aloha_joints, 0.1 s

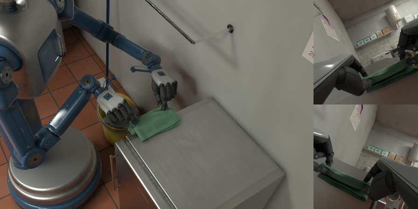R joints 5 9 -56 124 -73 -96 75, 567 -59 890, 67 -24 -70, 52 -52 67, 0, tips 16 57 175, 23 81 177, 10 64 89, -14 61 80, -31 59 72. L joints 18 40 -32 110 86 -28 -31, 692 68 887, 29 -64 -72, -53 51 -67, 0, tips 27 -58 175, 24 -79 177, 10 -64 89, -14 -61 80, -31 -59 72. Torso joints 364. Camera 846 -1044 2176, -11 65 -75, 98 22 4
[0.315, 0.695, -0.550, 1.916, 1.506, -0.489, -0.541, 0.00, 0.027, -0.058, 0.175, 0.024, -0.079, 0.177, 0.010, -0.064, 0.089, -0.014, -0.061, 0.080, -0.031, -0.059, 0.072, 0.082, 0.156, -0.980, 2.165, -1.274, -1.674, 1.305, 0.00, 0.016, 0.057, 0.175, 0.023, 0.081, 0.177, 0.010, 0.064, 0.089, -0.014, 0.061, 0.080, -0.031, 0.059, 0.072, 0.364]

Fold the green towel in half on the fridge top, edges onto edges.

[0.314, 0.695, -0.548, 1.912, 1.522, -0.495, -0.554, 0.00, 0.024, -0.078, 0.166, 0.027, -0.057, 0.167, 0.010, -0.063, 0.089, -0.014, -0.062, 0.079, -0.031, -0.059, 0.072, 0.082, 0.156, -0.984, 2.164, -1.279, -1.674, 1.308, 0.00, 0.023, 0.079, 0.166, 0.027, 0.057, 0.168, 0.010, 0.064, 0.089, -0.014, 0.061, 0.079, -0.030, 0.059, 0.072, 0.364]
